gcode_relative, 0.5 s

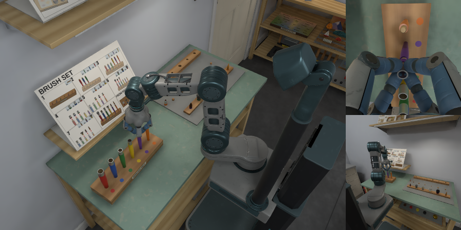R 502 234 181, 6 3 -100, -74 67 -2, 10, tips 0 -15 155, 14 0 156, 0 14 156, -14 0 156. Base. Camera -86 751 1184, 39 -52 -76, -80 -60 0

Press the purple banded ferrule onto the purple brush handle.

G91 G1 X-0.1 Y0.2 Z-4.4 A0.0 B0.0 C0.0 S0.0
